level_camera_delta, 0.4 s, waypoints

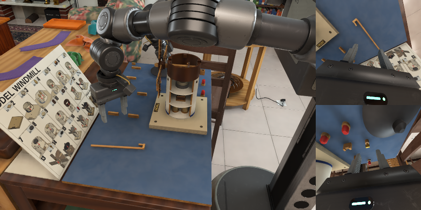R 73 575 1056, 46 88 -8, 17 0 99, 44. L -134 497 598, 0 100 0, -81 0 -58, 60. Base. Camera 661, 1 61 79, 100 -1 0

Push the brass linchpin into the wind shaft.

R502541500500501500486 L500500500 B500500500
